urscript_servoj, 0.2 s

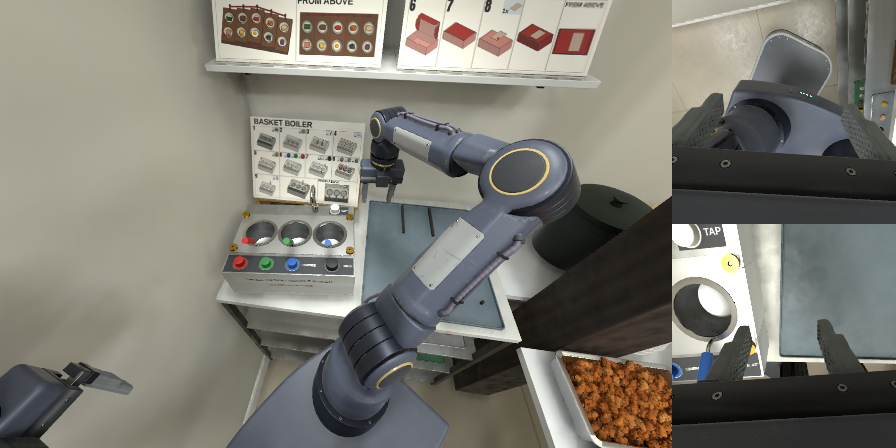R joints -66 -21 -90 92 -39 80 27, 298 -527 290, 1 0 -100, -75 -66 0, 60. L joints -42 -12 -4 113 -16 91 60, 250 156 383, 0 0 -100, 34 -94 0, 110. Torso joints 595. Base. Head -47 48. Camera 24 -59 767, 46 -49 -74, -73 -68 0
servoj([-1.1433, -0.3593, -1.5682, 1.6062, -0.6849, 1.3946, 0.4684]) # right
rq_move(115) # right
servoj([-0.7303, -0.2019, -0.0646, 1.9777, -0.2859, 1.5852, 1.0409]) # left
rq_move(0) # left
set_torso([0.595])
set_base([0.000, 0.000, 0.0000])
set_head([-0.8195, 0.8394])

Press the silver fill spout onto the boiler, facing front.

servoj([-1.1269, -0.3582, -1.5620, 1.6109, -0.6838, 1.3930, 0.4614]) # right
